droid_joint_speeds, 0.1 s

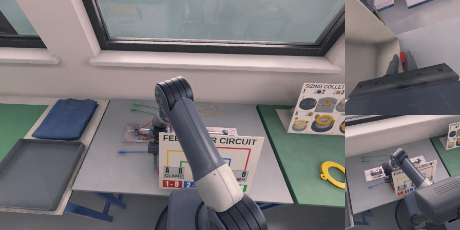R joints -32 69 81 24 80 14, 282 242 32, -80 -3 -59, -4 100 0, 23. Torso joints 581. Base. Camera 17 159 781, 63 4 -78, 6 -100 0

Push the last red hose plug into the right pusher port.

[-0.01, 0.07, 0.02, 0.03, -0.08, -0.02, 0.79, 0.000, 0.000, 0.000, 0.00]
